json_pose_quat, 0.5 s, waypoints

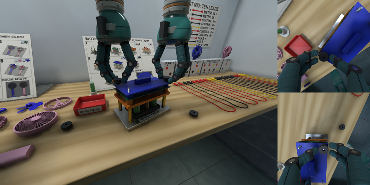R 467 -126 125, 0 0 -100, -84 -54 0, 28, tips 0 -23 145, 12 22 147, -12 22 147. L 463 25 127, 0 0 -100, -50 -87 0, 27, tips 0 23 146, 12 -22 146, -12 -22 147. Head -6 25. Camera 195 -9 201, 90 -9 -42, -10 -99 0
{"right": {"position": [0.467, -0.126, 0.125], "rotation": [0.001, -0.878, 0.479, -0.001], "gripper": 0.028, "thumb": [0.000, -0.023, 0.145], "index": [0.012, 0.022, 0.147], "middle": [-0.012, 0.022, 0.147]}, "left": {"position": [0.463, 0.025, 0.127], "rotation": [0.000, 0.966, -0.257, -0.002], "gripper": 0.027, "thumb": [0.000, 0.023, 0.146], "index": [0.012, -0.022, 0.146], "middle": [-0.012, -0.022, 0.147]}, "head": [-0.104, 0.436]}

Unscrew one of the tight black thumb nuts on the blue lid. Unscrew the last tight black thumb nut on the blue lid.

{"right": {"position": [0.468, -0.127, 0.125], "rotation": [0.001, -0.450, 0.893, 0.001], "thumb": [0.000, -0.023, 0.146]}, "left": {"rotation": [0.002, 0.652, -0.758, -0.001], "thumb": [0.000, 0.022, 0.146], "index": [0.012, -0.021, 0.147]}}
